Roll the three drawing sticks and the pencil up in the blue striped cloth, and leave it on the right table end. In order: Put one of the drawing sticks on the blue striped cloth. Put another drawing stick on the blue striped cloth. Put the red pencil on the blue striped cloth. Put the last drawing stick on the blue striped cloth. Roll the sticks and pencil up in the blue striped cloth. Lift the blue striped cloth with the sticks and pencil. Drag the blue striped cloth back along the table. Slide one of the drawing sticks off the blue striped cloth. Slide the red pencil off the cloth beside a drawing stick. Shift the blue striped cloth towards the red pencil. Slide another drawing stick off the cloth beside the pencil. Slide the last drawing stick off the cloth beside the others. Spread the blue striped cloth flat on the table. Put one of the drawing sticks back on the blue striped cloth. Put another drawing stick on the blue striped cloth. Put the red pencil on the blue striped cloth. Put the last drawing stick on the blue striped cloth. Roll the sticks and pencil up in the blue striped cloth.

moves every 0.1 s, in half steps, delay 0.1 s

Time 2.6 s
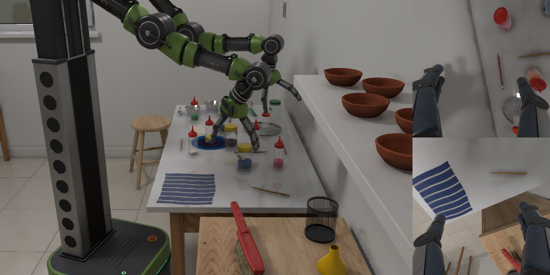C522 R520628570500600500593500464126t500425646i512574647m488574647e458541589 L573624659544588483418548531126t500575645i512426647m488426647e481561694

R494496502 L497498500
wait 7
L497498503
Lt500499500i500501500m500501500
R493496498
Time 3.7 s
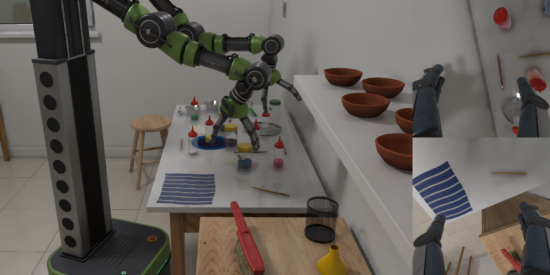C522 R520628570500600500593500464126t500425646i512574647m488574647e459541589 L573624659544588483418548531126t500575645i512426647m488426647e481561694

R494496492500500497500 L496498501500502500500
R495494484501502494500 L493498501501506502500t500497501i500502501m500502501
R494496477499502493500 L490500500504508502500t500493503i500505502m500505502
R495494465500502490500 L486500501504510502500t500498501i500502501m500502501
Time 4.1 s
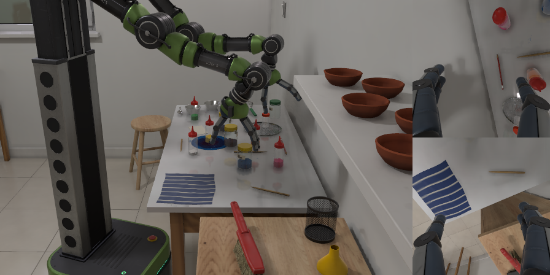C522 R520628568502600500593499464126t500425646i512574647m488574647e458541588 L572624659544588483418547533126t500573646i512428647m488428647e481561694

R495494455500502487500 L484500503505512503500t500493502i500506502m500506502
R494490445499504486500 L481500502505516503500t500500498i500502499m500502499
R494490435499504483500 L478500502507520505500t500500498
R493488425498504481500 L476502502508522504500t500500498i500500498m500500498
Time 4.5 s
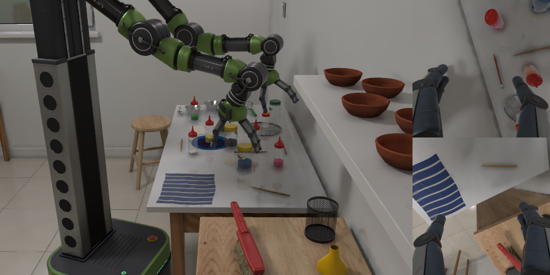C522 R520627560509600500592492462126t500425646i512574647m488574647e454546585 L570624660541590482420544541118t500568647i512433648m488433648e480562694

R490488418498504478500 L474502503509524505500t500497499i500503499m500503499
R486484410497504477500 L474502503511526507500t500496499
R482482406497504477500 L473502502511528507500t500495500i500505500m500505500
R478480404494506477500 L473502502511528507500t500495500i500509500m500509500
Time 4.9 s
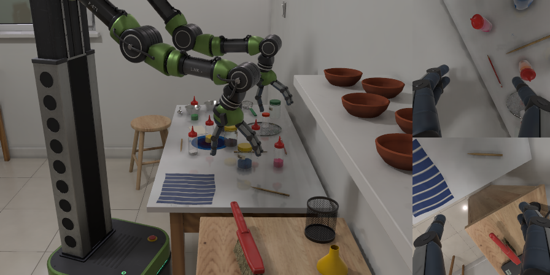C522 R519625545522598499590480460126t500425646i512574647m488574647e448550580 L566625660535592482426539555112t500565645i512436647m488436647e479563694

R477478405492506478500 L470502501511528507500t500494500i500505500m500505500
R475478407491504479500 L470502501511530507500t500490500i500510500m500510500
R474474408491504479500 L470504504512530508500t500492501i500504501m500504501
R468474407491504479500 L471504503512530508500t500497500i500502500m500502500
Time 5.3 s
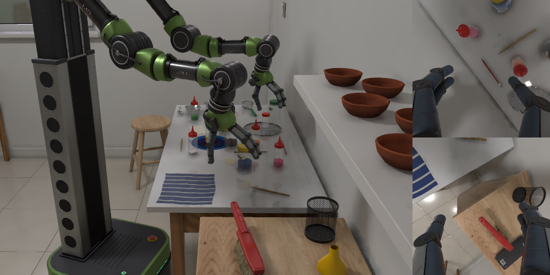C522 R516621528534594494585466459126t500425646i512574647m488574647e441554574 L561626660528594482436532570094t500556645i512445647m488445647e477564693

R462472407489504480500 L471504503512528508500t500495500i500504500m500504500
R459470409488504482500 L470504501511528507500t500491499i500510499m500510499
R453468414488504482500 L471504503511528507500t500490498i500510499m500510499
R449466418486504483500 L471504503511530507500t500490494i500511494m500511494
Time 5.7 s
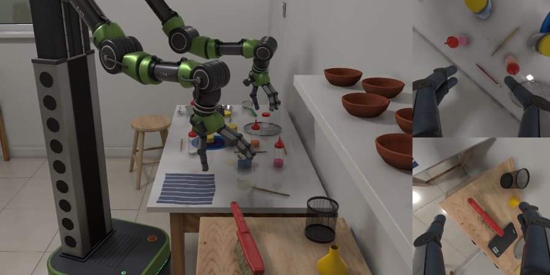C522 R510617511545589488579454459126t500425646i512574647m488574647e435556569 L556627660520597484448524582080t500549645i512452647m488452647e475565692

R445464421486504483500 L470504504511530507500t500493500i500505500m500505500
R441464424485504484500 L470504504511530507500t500487497i500509500m500509500
R438466427485504484500 L471504503511530507500t500496493i500505492m500505492
R433466431483502486500 L473504502511528507500t500494489i500508490m500508490
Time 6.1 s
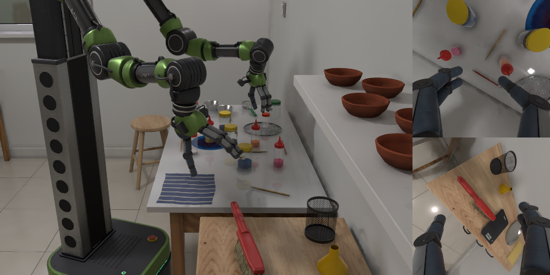C522 R501611497553582479573443462126t500425646i512574647m488574647e427560566 L551628660513598488463516591058t500536642i512461645m488461645e473566691

R429466432483502488500 L471504503511528507500t500499500i500501499m500501499
R428464435483502488500 L471504503511528507500t500501496i500499496m500499496
R431462438483504488500 L471504503511528507500t500498494i500502493m500502493
R434462445484504490500 L474502503509526508500t500493492i500508491m500508491
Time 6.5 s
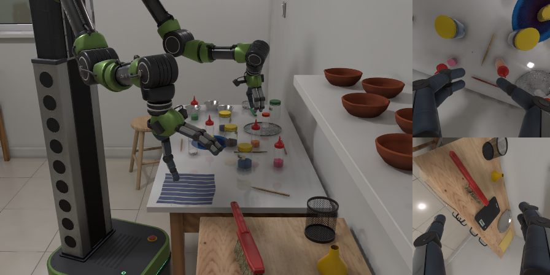C522 R489605484559575471568434467126t500425646i512574647m488574647e419563564 L546629660507599492479509597052t500534636i512466638m488466638e470568690

R439468454485504491500 L477502503508524506500t500500499i500499500m500499500
R446472462486502493500 L480502504507520505500t500496498i500502499m500502499
R453474468488502495500 L481504502507518505500t500495499i500505499m500505499
R460478473489502496500 L484502503505516503500t500492498i500509497m500509497
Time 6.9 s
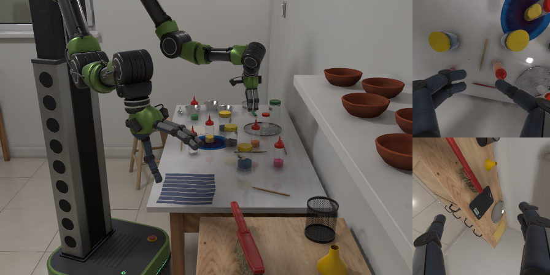C522 R479599475562569464564428472126t500425646i512574647m488574647e412566564 L542629661503600497493503600044t500530630i512469633m488469633e468569690

R465480479490502498500 L487502503505514503500
R472484484493502498500 L490502503504510502500t500498500i500503499m500503499
R478486489 L491502502503506500500t500496499i500503499m500503499
L494500502501504502500t500499500i500501500m500501500
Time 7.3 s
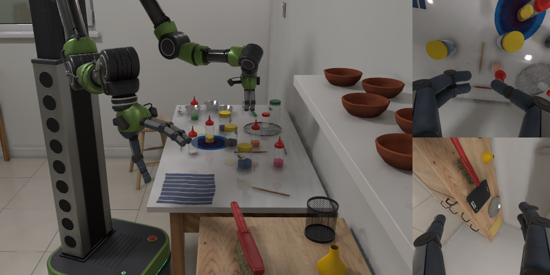C522 R473596471563566460562426475126t500425646i512574647m488574647e409567564 L540630661501600500501500600030t500524629i512477630m488477630e466570689

R494494499499500498500 Lt500497498i500503499m500503499
Lt500500501i500500501m500500501
Lt500498499i500502499m500502499
Lt500495499i500503499m500503499
Lt500501500i500501500m500501500
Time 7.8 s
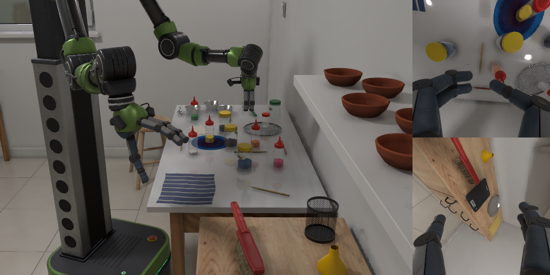C522 R472596470563566459562425475126t500425646i512574647m488574647e409567563 L539630661500600500502500600026t500522629i512478630m488478630e466570689

Lt500502501
hold
R498496504 L497498505
R497494505
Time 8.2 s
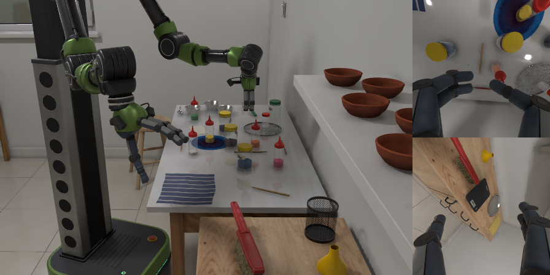C522 R472596470563566459562425475126t500425646i512574647m488574647e409567563 L539630661500600500502500600025t500522629i512480630m488480630e466570689

hold
R498496504
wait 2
R500502503 L500502503
R498512504e502512499 L500512503e503512497
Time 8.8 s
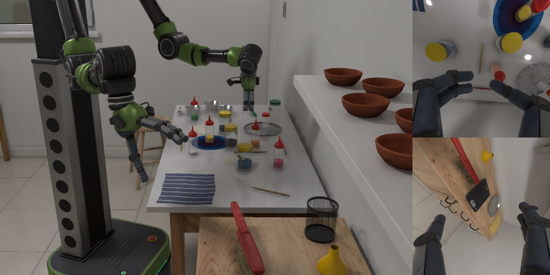C522 R472595471563566459562425475126t500425646i512574647m488574647e408567564 L539630661500600500502500600025t500522629i512480630m488480630e465571690

R498526504e502528499 L500528503e502528499
R498542504e502544499 L498546504e502544499
R498556501e502550499 L500558503e503548497
R498562501e501552502 L498564501e503550497
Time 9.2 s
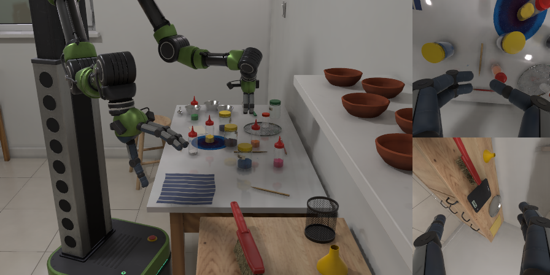C522 R472600471563566459562425475126t500425646i512574647m488574647e408571564 L539634661500600500502500600025t500522629i512480630m488480630e465575690

R500558503e503552500 L498558501e503550497
R498550504e502552499 L498552501e502550499
R498548504e502550499 L498550504e502550499
R498546504e502550499 L498548504e502550499
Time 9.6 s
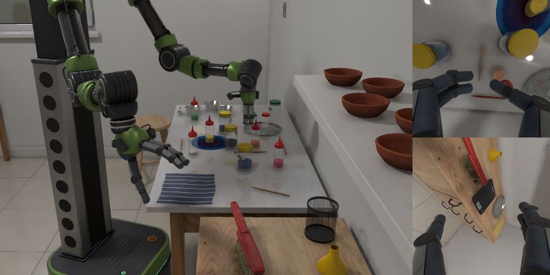C522 R472611471563566459562425475126t500425646i512574647m488574647e408581564 L539645661500600500502500600025t500522629i512480630m488480630e465584689

R498548501e502550499 L500550503e502550499
R500550503e503550497 L498552501e503550497
R498550501e503550497 L498550501e503550497
R500540503e503548497 L498540501e502550499
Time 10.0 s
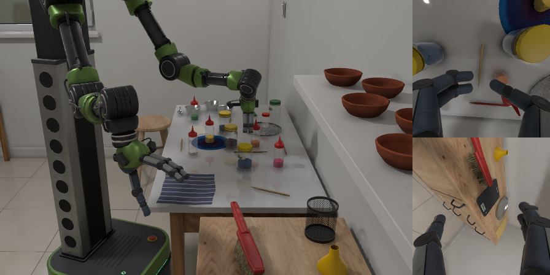C522 R472620471563566459562425475126t500425646i512574647m488574647e408590564 L539654661500600500502500600025t500522629i512480630m488480630e465593689

R500524503e503538497 L500526503e502540499
hold
hold
R497498503
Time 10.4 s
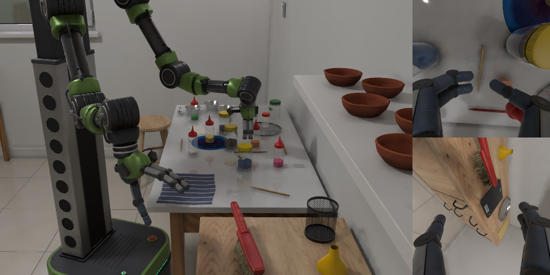C522 R472625471563566459562425475126t500425646i512574647m488574647e409597564 L539660661500600500502500600025t500522629i512480630m488480630e465601690

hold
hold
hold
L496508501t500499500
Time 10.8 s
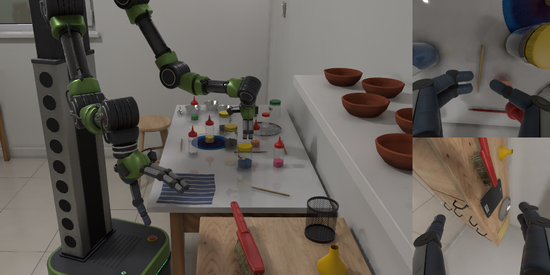C522 R472625471563566459562425475126t500425646i512574647m488574647e408597563 L539660661500600500502500600025t500522629i512480630m488480630e465601689

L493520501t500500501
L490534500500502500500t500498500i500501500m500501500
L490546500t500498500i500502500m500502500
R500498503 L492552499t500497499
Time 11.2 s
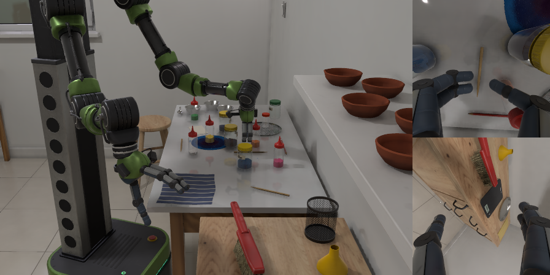C522 R472625471563566459562425475126t500425646i512574647m488574647e408597563 L538664661500600500503500600024t500521630i512480630m488480630e465601689

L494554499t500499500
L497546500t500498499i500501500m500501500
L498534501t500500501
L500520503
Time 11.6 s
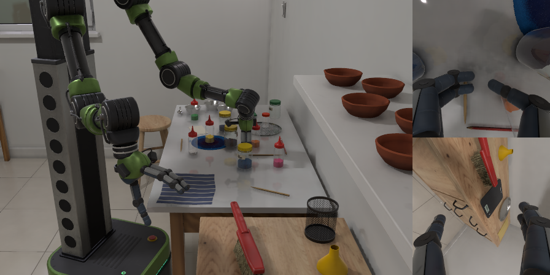C522 R472626471563566459562425475126t500425646i512574647m488574647e408597563 L538673660500600500503500600020t500519629i512482630m488482630e466600689

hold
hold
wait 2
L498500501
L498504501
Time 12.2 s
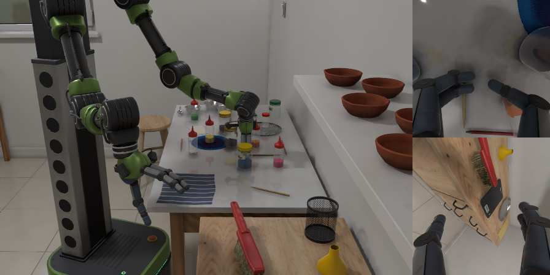C522 R472625471563566459562425475126t500425646i512574647m488574647e408597563 L538675661500600500503500600020t500519630i512482630m488482630e466600689

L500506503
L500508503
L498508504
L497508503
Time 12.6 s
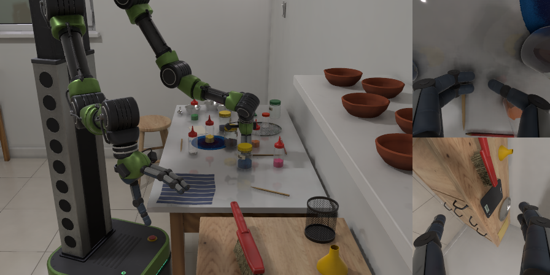C522 R472625471563566459562425475126t500425646i512574647m488574647e408597563 L538676661500600500503500600020t500519630i512482630m488482630e466600688

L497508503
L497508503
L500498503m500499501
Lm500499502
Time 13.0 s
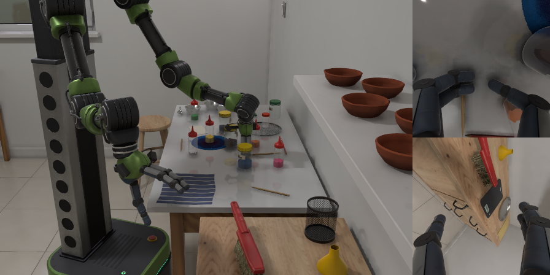C522 R472625471563566459562425475126t500425646i512574647m488574647e408597563 L538677661500600500503500600020t500519630i512482630m488483629e466600688

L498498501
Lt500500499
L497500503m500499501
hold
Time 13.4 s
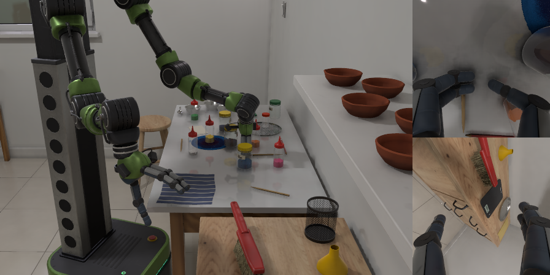C522 R472626471563566459562425475126t500425646i512574647m488574647e409597563 L538677660500600500503500600020t500519630i512482630m488483630e466600688

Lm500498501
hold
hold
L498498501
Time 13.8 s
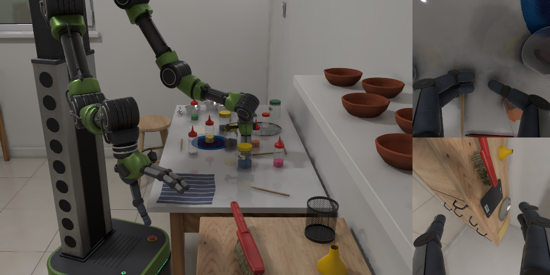C522 R472625471563566459562425475126t500425646i512574647m488574647e408597563 L538677661500600500503500600020t500519629i512482630m488482631e466600688

L498494501
L498490501
L498484501
L498478501m500500499
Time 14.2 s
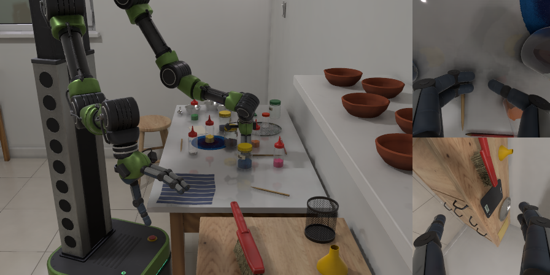C522 R472626471563566459562425475126t500425646i512574647m488574647e408597563 L538676660500600500503500600021t500519629i512482630m488481631e466600688

L500474503
L501470502
L500466503t500501500i500499500
L500462503
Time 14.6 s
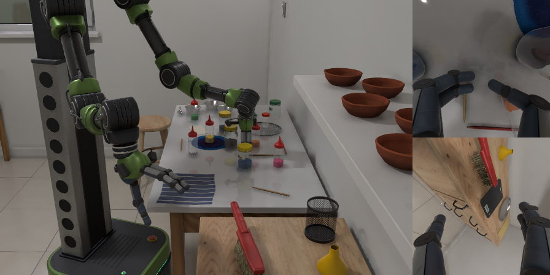C522 R472625471563566459562425475126t500425646i512574647m488574647e408597563 L538671660500600500503500600021t500519629i512482630m488481630e465600689

L501460502
L506462498
L511464494m500499500
L520470489
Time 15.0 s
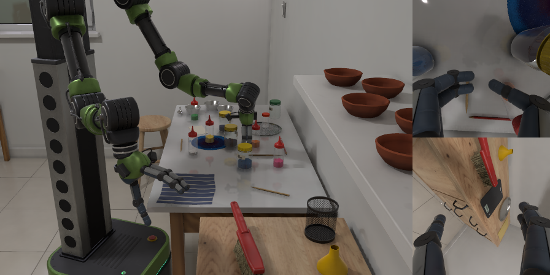C522 R472625471563566459562425475126t500425646i512574647m488574647e408597563 L538665660500600500503500600022t500520629i512481630m488481630e465601689

L526474484
L532480482
L533484483t500501500i500499500
L537490485
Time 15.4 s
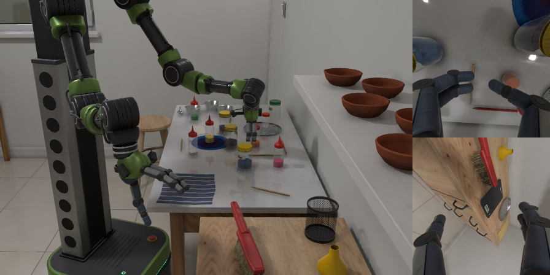C522 R472626471563566459562425475126t500425646i512574647m488574647e408597563 L543661657500600500503500600022t500520629i512481630m488480630e469597686

L537494488
L535500489
L534504491
L531504490
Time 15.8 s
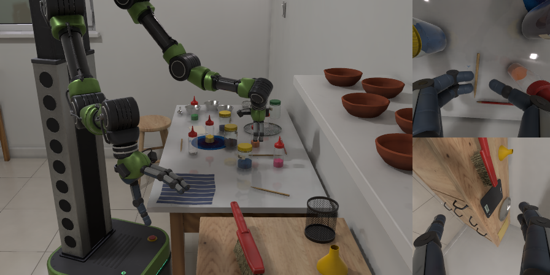C522 R472625471563566459562425475126t500425646i512574647m488574647e408597564 L550660654500600500503500600024t500521629i512480630m488480630e476591683

L528504493
L522502495
L517502499
L513502500
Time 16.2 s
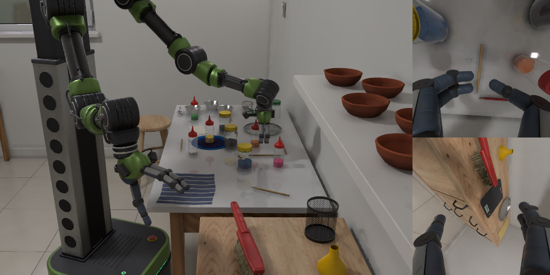C522 R472626471563566459562425475126t500425646i512574647m488574647e408597564 L555661653500600500503500600024t500521629i512480630m488480630e482583679

L508500501
hold
hold
hold
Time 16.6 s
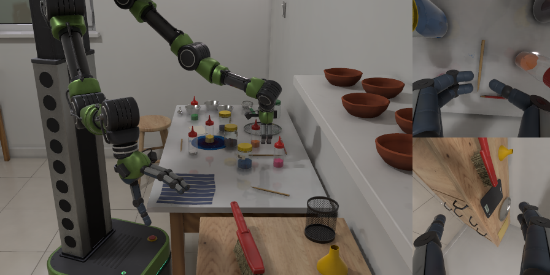C522 R472626471563566459562425475126t500425646i512574647m488574647e408597564 L557662652500600500503500600024t500521629i512480630m488480630e486579678

L497500503
R500506503e503506497 L497508503e505502496
R500522503e503524497 L497524503e505518496
R500542503e502540499 L497540503e505534496
R498550501e502548499 L497550503e506540495
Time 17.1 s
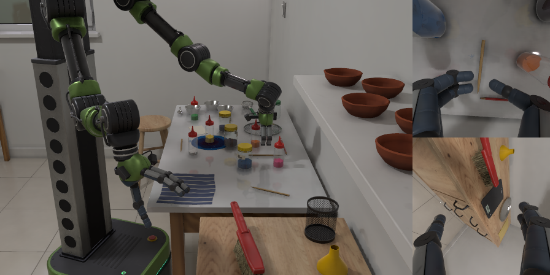C522 R472628471563566459562425475126t500425646i512574647m488574647e408599564 L556664652500600500503500600024t500521629i512480630m488480630e486580678

R498550501e502550499 L498550501e505542496
R497538503e503542497 L497538503e503542497
L498520504e502526499
Le502506499
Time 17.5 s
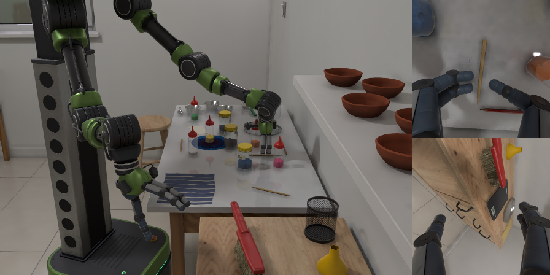C522 R472637470563566459562425475126t500425646i512574647m488574647e408607564 L557673652500600500503500600024t500521629i512480630m488480630e486589678

hold
R500498503
hold
L497498503
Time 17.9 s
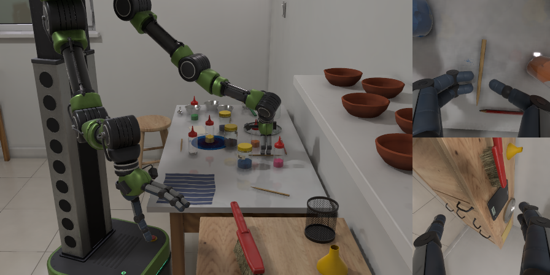C522 R472637471563566459562425475126t500425646i512574647m488574647e408609563 L557673652500600500503500600024t500521629i512480630m488480630e486590678

hold
L496502501t500498499i500502499m500502499
L496508501t500500501i500500501m500500501
L494512499t500497499i500502499m500502499
L493512501t500495498i500504499m500504499
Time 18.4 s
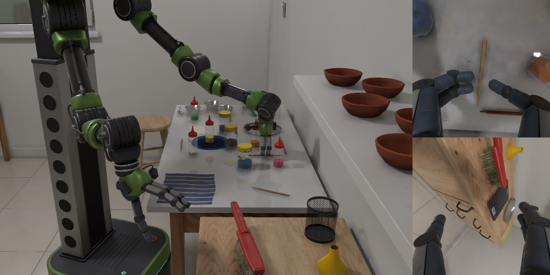C522 R472637471563566459562425475126t500425646i512574647m488574647e408609563 L557674652500600500503500600022t500520629i512481630m488481630e486590677

L494510499t500499500i500501500m500501500
L495508504
L495506504
L497504505
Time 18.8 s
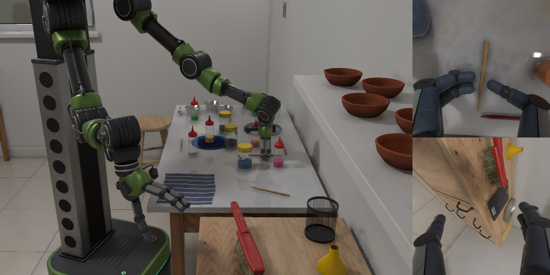C522 R472637471563566459562425475126t500425646i512574647m488574647e408609563 L556676652500600500503500600018t500518629i512483630m488483630e487587676

L498504504
L498506504e524456485
L495496504e503496497
L495496504e494510502
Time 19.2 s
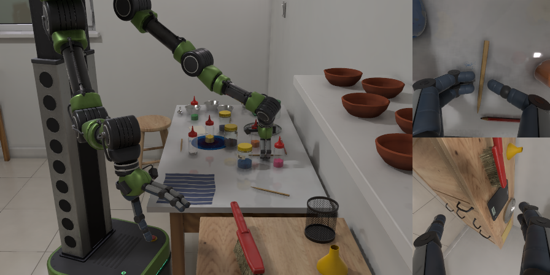C522 R472637471563566459562425475126t500425646i512574647m488574647e408609563 L556677652500600500503500600019t500518628i512482630m488482630e490583675

Lt500501501e489518506
Lt500501501
hold
hold
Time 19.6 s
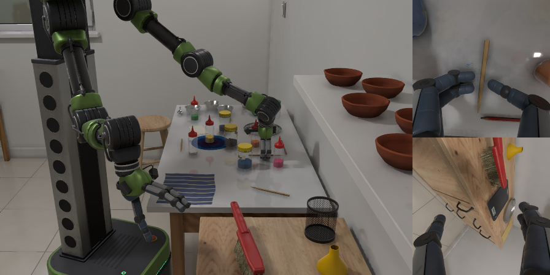C522 R472637471563566459562425475126t500425646i512574647m488574647e409609563 L556677652500600500503500600020t500519629i512482630m488482630e488585676

Lt500499501i500501500m500501500
Lt500495500i500505500m500505500
hold
Lt500495500i500505500m500505500
Lt500495500i500505500m500505500
